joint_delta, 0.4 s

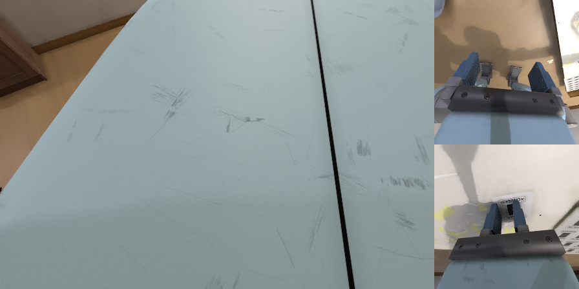R joints 12 37 -27 21 72 -41 -13, 322 -714 113, 0 0 -100, -48 -88 0, 24. L joints 27 13 -58 101 30 -104 62, 439 23 461, 0 0 -100, 0 -100 0, 94. Torso joints 5. Camera 78 -61 1054, 8 -45 -89, -99 -17 0

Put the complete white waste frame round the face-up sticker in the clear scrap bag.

R505494501487502504490504 L501499500500500499500500
